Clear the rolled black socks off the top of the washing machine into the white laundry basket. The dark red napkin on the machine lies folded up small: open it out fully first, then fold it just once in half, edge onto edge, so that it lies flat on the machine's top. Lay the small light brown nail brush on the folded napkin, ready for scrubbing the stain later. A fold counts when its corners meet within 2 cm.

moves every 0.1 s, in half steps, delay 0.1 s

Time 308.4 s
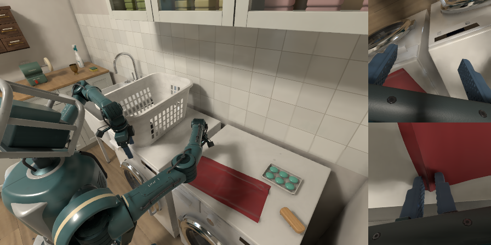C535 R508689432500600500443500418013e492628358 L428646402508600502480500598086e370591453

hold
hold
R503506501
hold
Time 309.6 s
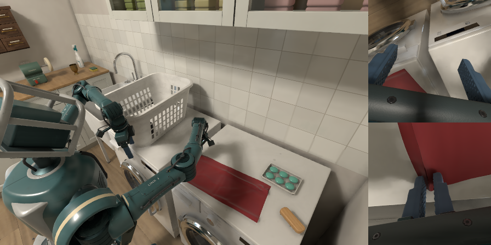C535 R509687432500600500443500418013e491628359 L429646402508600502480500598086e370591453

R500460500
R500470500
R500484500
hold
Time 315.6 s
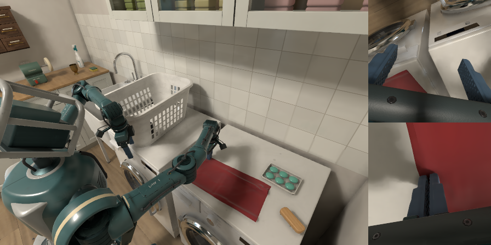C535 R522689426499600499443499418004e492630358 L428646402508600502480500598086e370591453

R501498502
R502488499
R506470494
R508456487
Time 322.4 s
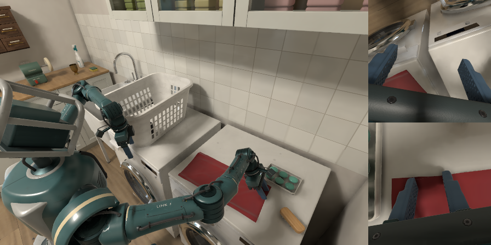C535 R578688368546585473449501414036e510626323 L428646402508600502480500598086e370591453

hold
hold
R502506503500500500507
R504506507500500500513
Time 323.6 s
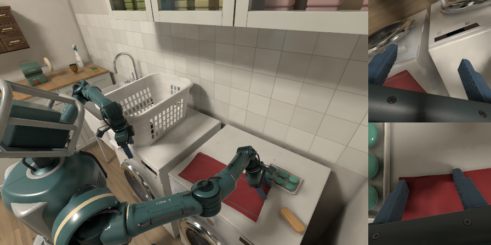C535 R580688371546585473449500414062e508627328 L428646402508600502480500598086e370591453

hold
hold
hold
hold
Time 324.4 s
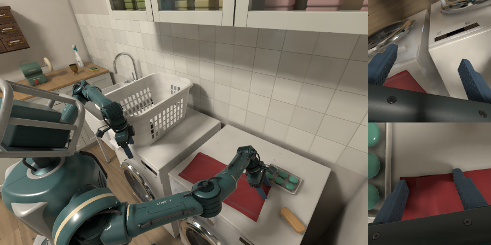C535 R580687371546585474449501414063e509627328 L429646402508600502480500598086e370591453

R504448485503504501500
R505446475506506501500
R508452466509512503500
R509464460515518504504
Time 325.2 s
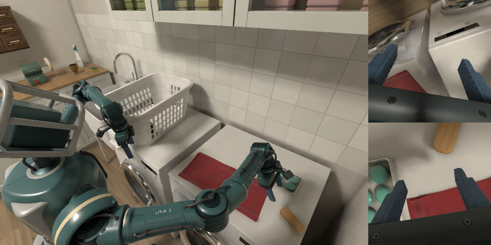C535 R583671357537591481433512426067e511620315 L428646402508600502480500598086e370591453

R514488452523526509500e500490464
R514486452523526509500
R514488452522526507500
R515488454523524506500
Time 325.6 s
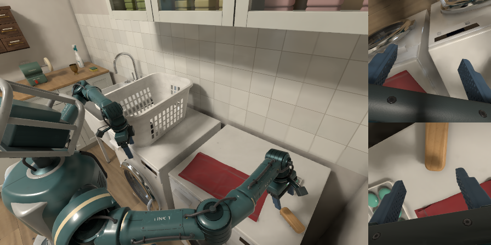C535 R586669347529595490420519443071e511619307 L428646402508600502480500598086e370591453

R513490458521522505500
R511490463518520505500
R509492474512514504500
R505496482508510502500
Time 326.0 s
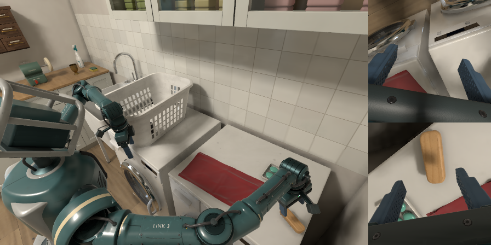C535 R588667339525597500412522459071e511619300 L428646402508600502480500598086e370591453

R502498492
hold
hold
R502516499500500500493
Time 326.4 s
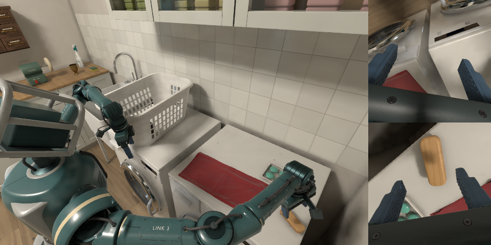C535 R589666337524597502410523462071e511619299 L428646402508600502480500598086e370591453

R503534498
R505554497501502502500
R505566497
R508566497500502500500
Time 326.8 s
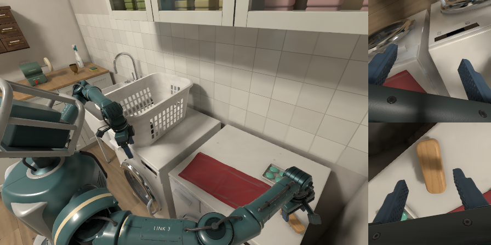C535 R590674337523597502410523463064e511621299 L428646402508600502480500598086e370591453

R509556499
R508540502
R506526501
R503512501
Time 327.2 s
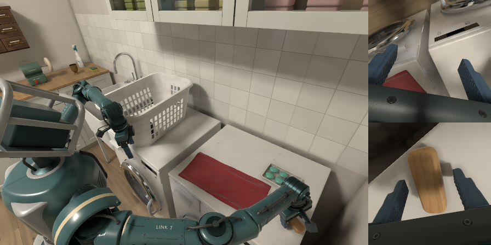C535 R591685337524597502410523463064e511627302 L428646402508600502480500598086e370591453

hold
hold
R502500499500500500460
R500500500500500500460
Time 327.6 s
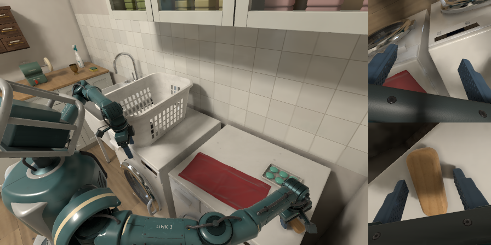C535 R592686337524597502410523463064e511627303 L428646402508600502480500598086e370591453

R500500500500500500460
R500500500500500500460
R500500500500500500460
R500500500500500500490
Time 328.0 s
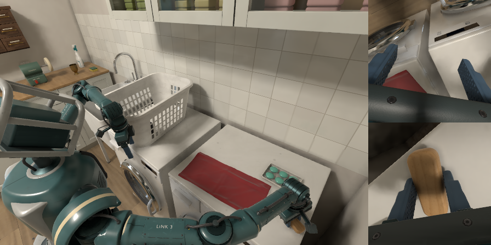C535 R592686337524597502410523463037e511627303 L428646402508600502480500598086e370591453

R500500500500500500490
R500500500500500500490
hold
R500500500
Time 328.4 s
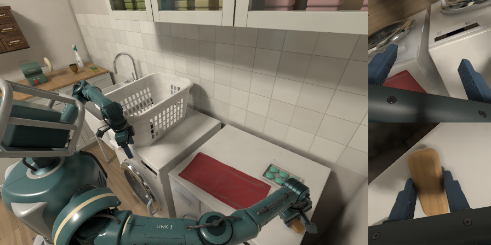C535 R592686337524597502410523463037e511627303 L428646402508600502480500598086e370591453

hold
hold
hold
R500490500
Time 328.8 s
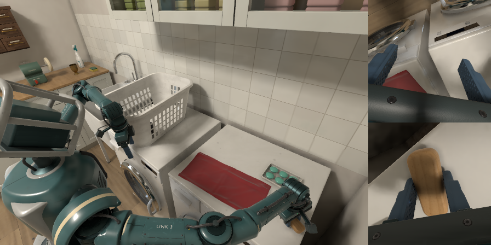C535 R592686337524597502410523463037e511627303 L428646402508600502480500598086e370591453

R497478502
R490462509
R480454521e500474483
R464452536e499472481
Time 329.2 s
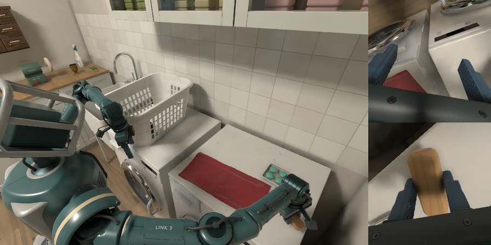C535 R590681338524597502410523463038e511626301 L429646402508600502480500598086e370591453

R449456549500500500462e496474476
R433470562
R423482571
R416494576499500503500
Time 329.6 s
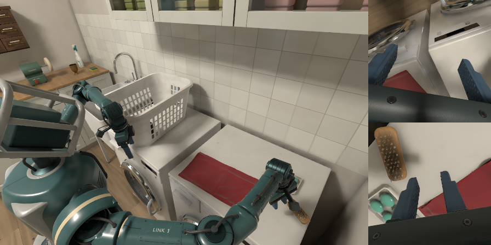C535 R579673349524597502410523463027e511621297 L428646402508600502480500598086e370592453

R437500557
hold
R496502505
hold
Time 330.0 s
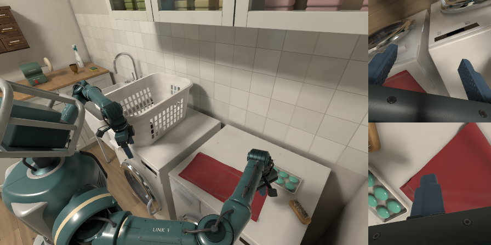C535 R569673358524597502410523464000e511620297 L428646402508600502480500598086e370591453

hold
R503500498499496498510
R507500496497492495520
R510502493493488493500
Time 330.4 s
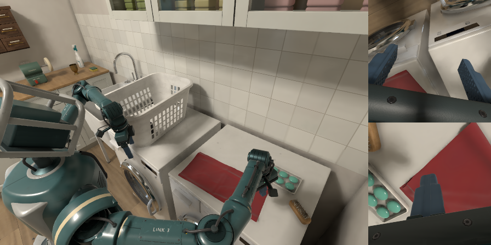C535 R569673358524597502411523462002e511620297 L428646402508600502480500598086e370591453

R513502491489482491524
R518504490487476487500
R523504487486472486516
R523504487484472484500
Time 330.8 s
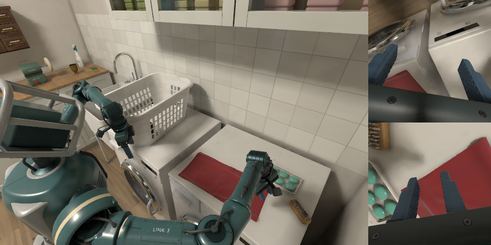C535 R572673356532595498419526448035e511621297 L428646402508600502480500598086e370591453

R523504487484472484511
R523502487484472484500
R523502487486472486511
R524502489487472485500
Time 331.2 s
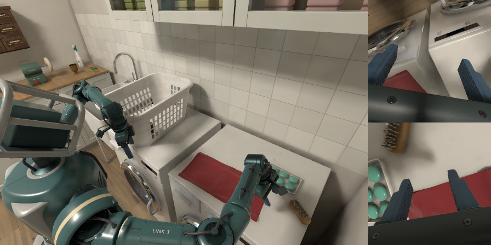C535 R577674354543590495435527429055e510621295 L428646402508600502480500598086e370591453

R522504490484472484511
R521504488484470484500
R521502488484470484511
R523502487484472484500
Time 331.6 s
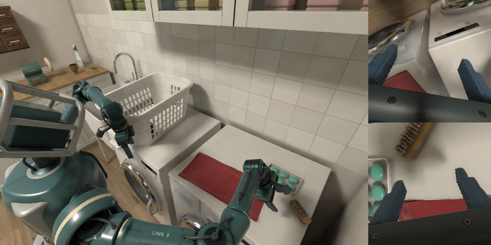C535 R582674351554584495454524415074e510622293 L428646402508600502480500598086e370591453

R522502490484472484511
R522502490486472486500
R522502490486472486512e495498482
R520502491484472484500e494494484
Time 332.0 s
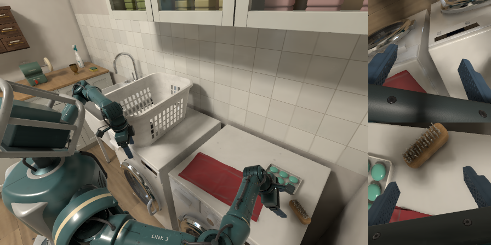C535 R586675349563577498475518405094e509622289 L428646402508600502480500598086e370591453

R520502491486472483512e496498483
R520502491487470485500
R523500492486472486500
R520502491486476486500
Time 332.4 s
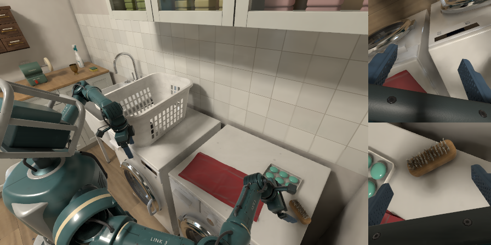C535 R591675347571570505497509400110e508622286 L428646402508600502480500598086e370592453

R516502494489478488500
R511502495492484491500
R507500496494490494500
hold
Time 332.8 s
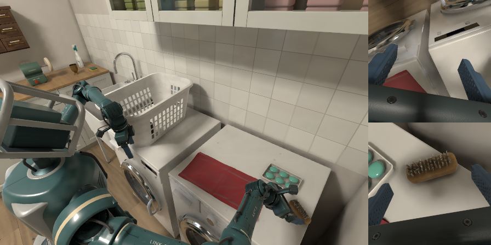C535 R594675346576565509511500401110e508623283 L428646402508600502480500598086e370592453

hold
hold
R507506500500498500500
R514514500500494500500
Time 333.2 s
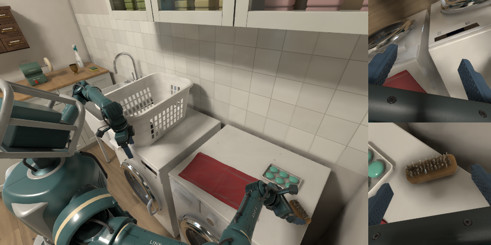C535 R594675346576564510513500401110e508623283 L428646402508600502480500598086e370592453

R524524500500492500500
R530530502502490499500
R530532502500492500500
R527530504500494500500
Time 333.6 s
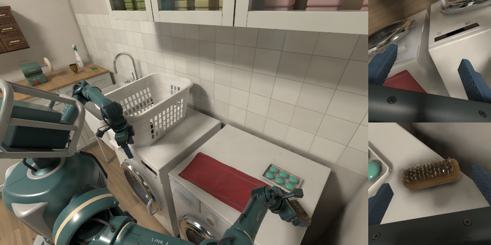C535 R599681346575564514519500402110e508625285 L428646402508600502480500598086e370592453

R525528505
R522524504
R516518502
R508512502
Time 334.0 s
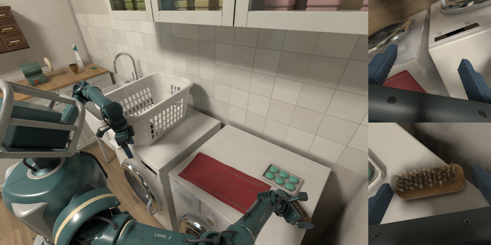C535 R604686347575564516521500402110e510627290 L429646402508600502480500598086e370592453

R506506501
hold
hold
hold
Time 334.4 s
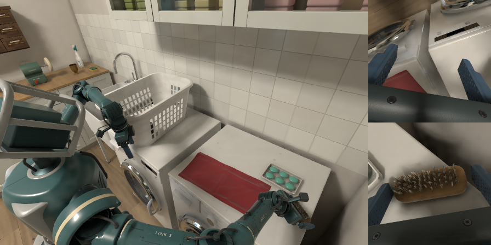C535 R605687347575564516521500402110e510628292 L428646402508600502480500598086e370592453

R499500498500500500494
hold
R500500500
R500500500500500500494
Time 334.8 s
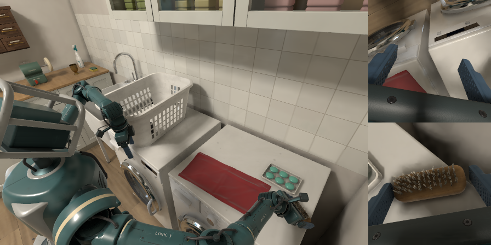C535 R605687347575564516521500402104e510628292 L428646402508600502480500598086e370592453

hold
R500500500500500500494
hold
R500500500500500500494
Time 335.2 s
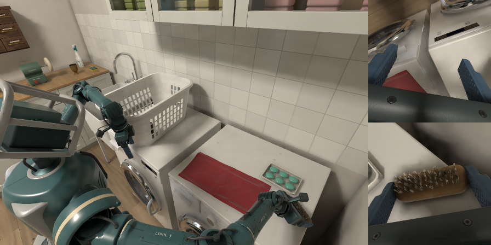C535 R605687347575564516521500402095e510628292 L428646402508600502480500598086e370592453

hold
hold
hold
hold
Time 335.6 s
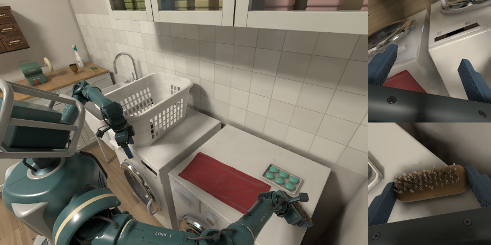C535 R605687347575564516521500402095e510628292 L428646402508600502480500598086e370592453

R497494502
R492488503501502502500
R482482502500504507500
R469478504498506511500
